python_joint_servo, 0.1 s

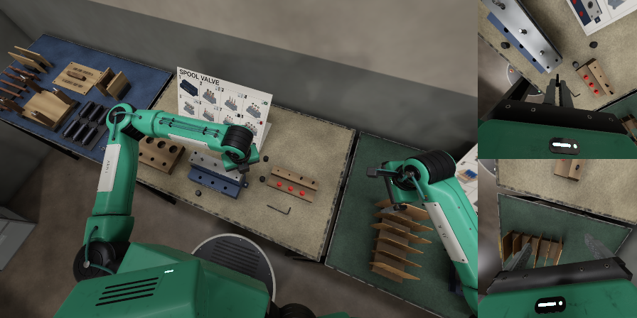R joints 104 74 -90 109 -82 101 107, 506 -436 231, 0 0 -100, 95 32 0, 110. L joints 94 22 -81 113 97 -98 127, 461 9 211, 1 -1 -100, 57 -82 1, 8. Torso joints 594. Base. Camera 209 -113 942, 36 18 -92, 31 -95 -7
right.servo_j([1.818, 1.290, -1.573, 1.898, -1.433, 1.769, 1.863])
right.gripper.move(0.110)
left.servo_j([1.649, 0.375, -1.418, 1.968, 1.695, -1.703, 2.216])
left.gripper.move(0.008)
torso.move(0.594)
base.move(0.000, 0.000, 0.000)

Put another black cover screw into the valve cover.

right.servo_j([1.817, 1.290, -1.574, 1.896, -1.434, 1.768, 1.861])
left.servo_j([1.660, 0.426, -1.422, 2.020, 1.718, -1.704, 2.289])
left.gripper.move(0.000)
